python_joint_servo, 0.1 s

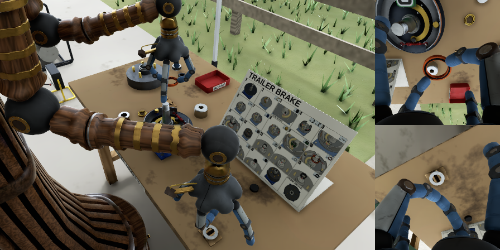R joints 45 -13 2 104 0 -92 -66, 322 -504 96, 0 0 -100, 94 33 0, 0, tips 0 -5 162, 116 0 177, 0 8 162, -115 0 177. L joints -15 8 -19 99 2 -108 -12, 514 -23 214, 0 2 -100, -70 72 1, 49, tips 0 34 165, 118 0 177, 0 -35 164, -116 0 177. Torso joints 674. Base. Camera 22 -794 797, 45 60 -66, 81 -59 0
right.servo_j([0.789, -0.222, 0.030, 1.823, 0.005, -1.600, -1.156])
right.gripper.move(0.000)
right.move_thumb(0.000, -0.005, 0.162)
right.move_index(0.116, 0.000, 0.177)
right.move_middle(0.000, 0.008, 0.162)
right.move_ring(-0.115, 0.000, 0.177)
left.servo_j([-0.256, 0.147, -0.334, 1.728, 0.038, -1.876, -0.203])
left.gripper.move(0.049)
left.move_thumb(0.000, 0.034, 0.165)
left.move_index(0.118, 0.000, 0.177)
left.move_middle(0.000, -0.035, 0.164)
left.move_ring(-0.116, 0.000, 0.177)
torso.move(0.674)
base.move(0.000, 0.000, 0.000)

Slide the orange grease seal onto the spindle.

right.move_thumb(0.000, 0.008, 0.150)
right.move_index(0.115, 0.000, 0.177)
right.move_middle(0.000, -0.014, 0.142)
left.servo_j([-0.288, 0.142, -0.359, 1.743, 0.045, -1.897, -0.197])
left.gripper.move(0.034)
left.move_thumb(0.000, 0.029, 0.162)
left.move_index(0.117, 0.000, 0.177)
left.move_middle(0.000, -0.029, 0.161)
left.move_ring(-0.115, 0.000, 0.177)
